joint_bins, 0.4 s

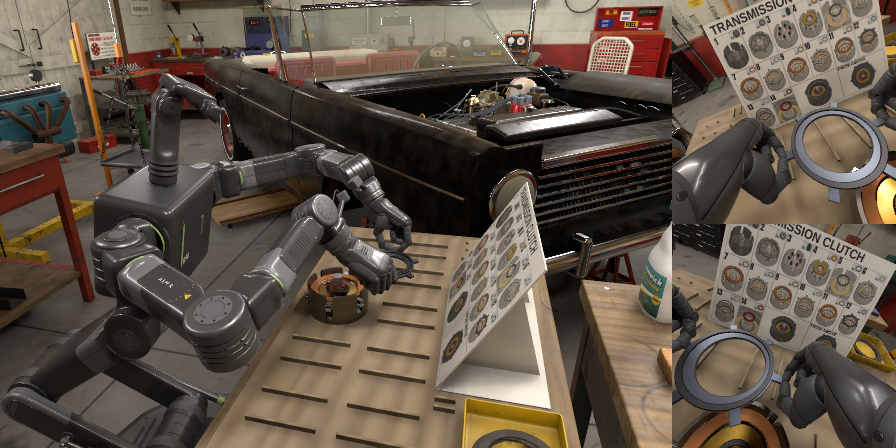R joints 99 40 -73 113 -124 87 -88, 563 -103 97, 8 29 -95, 96 -28 0, 0, tips 16 42 106, 19 53 107, 7 44 68, -10 41 61, -21 40 55. L joints 105 36 -82 99 70 -65 66, 595 55 98, -4 -31 -95, -99 12 0, 0, tips 17 -42 106, 19 -51 107, 7 -43 69, -10 -41 61, -21 -41 55. Torso joints 150. Base. Camera 589 -1014 642, -11 91 -40, 99 11 -3

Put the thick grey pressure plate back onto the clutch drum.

127 145 132 149 133 132 132 0 128 128 128 128 128 128 128 128 128 128 128 128 128 128 128 132 125 125 146 121 122 150 0 128 128 128 128 128 128 128 128 128 128 128 128 128 128 128 128 128 128 128
